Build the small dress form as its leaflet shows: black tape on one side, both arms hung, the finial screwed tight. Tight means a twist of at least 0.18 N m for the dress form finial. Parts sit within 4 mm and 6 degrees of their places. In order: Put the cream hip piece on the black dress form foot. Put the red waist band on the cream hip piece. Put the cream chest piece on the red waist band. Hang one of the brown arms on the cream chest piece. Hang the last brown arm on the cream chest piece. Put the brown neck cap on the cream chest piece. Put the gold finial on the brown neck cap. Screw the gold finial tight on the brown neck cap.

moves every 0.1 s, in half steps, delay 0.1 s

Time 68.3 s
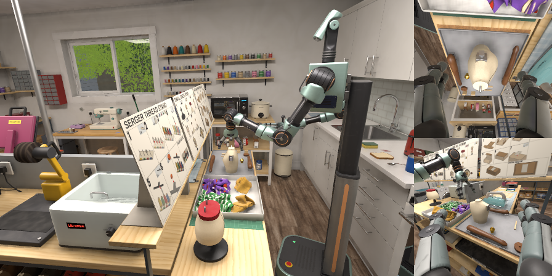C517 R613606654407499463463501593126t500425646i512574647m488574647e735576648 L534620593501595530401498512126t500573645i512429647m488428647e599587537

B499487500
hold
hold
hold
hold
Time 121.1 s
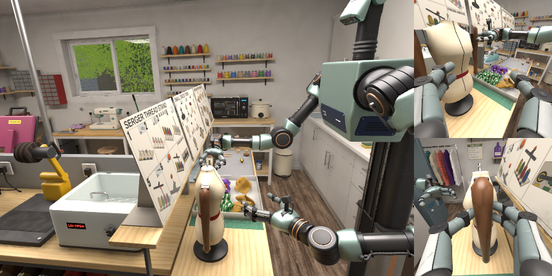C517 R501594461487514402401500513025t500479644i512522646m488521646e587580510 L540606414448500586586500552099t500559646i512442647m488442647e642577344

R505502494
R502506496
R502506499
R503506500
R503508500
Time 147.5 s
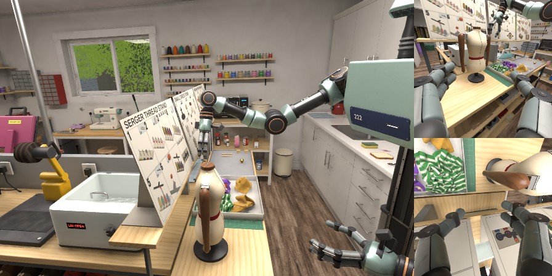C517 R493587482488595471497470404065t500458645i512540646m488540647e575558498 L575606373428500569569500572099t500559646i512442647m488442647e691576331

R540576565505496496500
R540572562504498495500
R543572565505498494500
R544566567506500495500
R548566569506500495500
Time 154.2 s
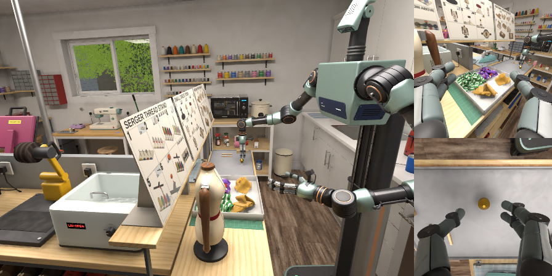C517 R559652641500600500493500400065t500458645i512540646m488540647e629573611 L570606453437500577577500563099t500559646i512442647m488442647e681577397

R498550497t500505500i500495500m500495500
R499540498t500505500i500495500m500495500
R502522499t500502500i500498500m500498500
Rt500507499i500495499m500495499
Rt500502500i500499500m500498500
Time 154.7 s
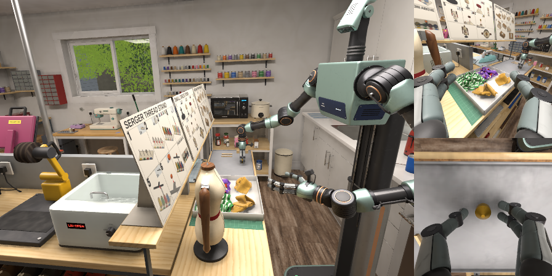C517 R558663641500600500493500400052t500465646i512534646m488534647e624575606 L570606453437500577577500563099t500559646i512442647m488442647e681577397

Rt500507499i500495499m500494499
Rt500499500i500500501m500500501
Rm500501500
hold
R502498499
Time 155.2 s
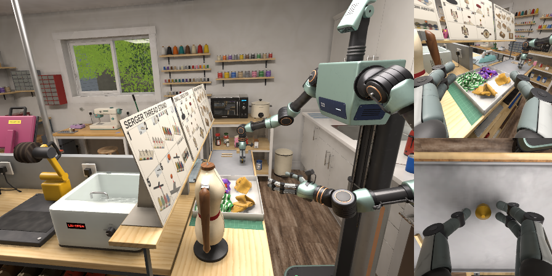C517 R558663641500600500494500400046t500469645i512532647m488531647e624575606 L570606453437500577577500563099t500559646i512442647m488442647e681577397

Rt500503501i500495500m500495500
Rt500511501i500487500m500488500
Rt500511500m500488500
Rt500513500i500487500m500488500
Rt500503499i500498499m500499500
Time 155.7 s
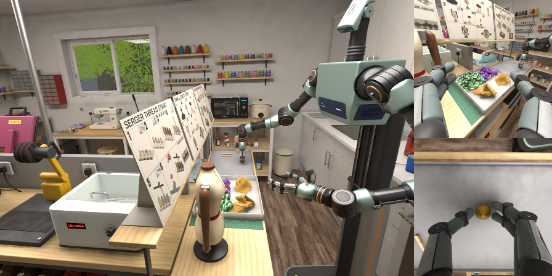C517 R558663641500600500494500400028t500477646i512521647m488522647e624575606 L570606453437500577577500563099t500559646i512442647m488442647e681577397

Rt500505498i500496498m500497499
Rt500509496i500494497m500494497
Rt500512496i500491497m500491497
Rt500511496
Rt500511496i500491497m500491497
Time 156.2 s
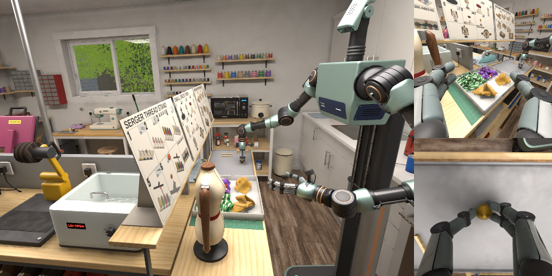C517 R558663641500600500494500400021t500481645i512518646m488519646e624575606 L570606453437500577577500563099t500559646i512442647m488442647e681577397

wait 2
R502470499
R496444495500498500500
R481430477498492501500
R461426454497486502500
R448436436497480502500
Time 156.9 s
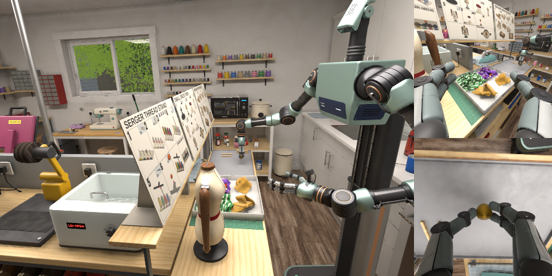C517 R555651637499600499498499400021t500481645i512518646m488519646e627574609 L570606453437500577577500563099t500559646i512442647m488442647e681577397

R443450422495476504500
R446462413494474502500
R452470411493474500500
R456476409492474499500
R457480403490474497500
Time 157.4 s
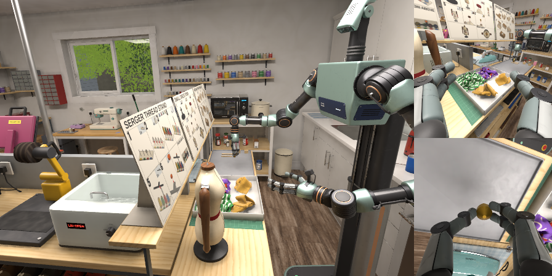C517 R540640615498600494521494402021t500481645i512518646m488519646e620577601 L570606453437500577577500563099t500559646i512442647m488442647e681577397

R461482399490474497500
R465482402490474497500
R469482399489472495500
R471480400489472495500
R472476397490472497500
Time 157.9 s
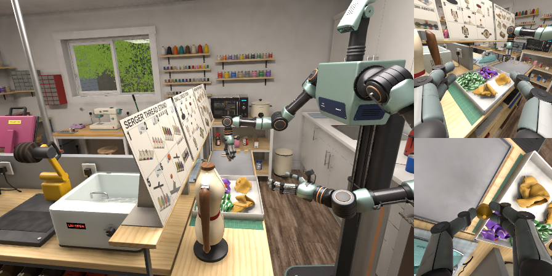C517 R530636588505599485545484412021t500481645i512518646m488519646e607578585 L570606453437500577577500563099t500559646i512442647m488442647e681577397

R473474398492472496500
R477472403492470496500
R478466402492470496500
R478460402493470498500
R478454405494468499500
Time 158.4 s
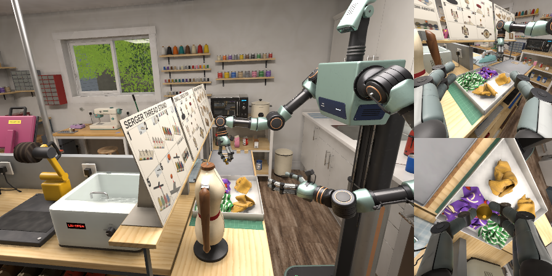C517 R523628560514597480566476429021t500481645i512518646m488519646e596573568 L570606453437500577577500563099t500559646i512442647m488442647e681577397

R476446409496466501500
R476440416496468501500
R475432422497468502500
R473424426499468506500
R471416437502468506500
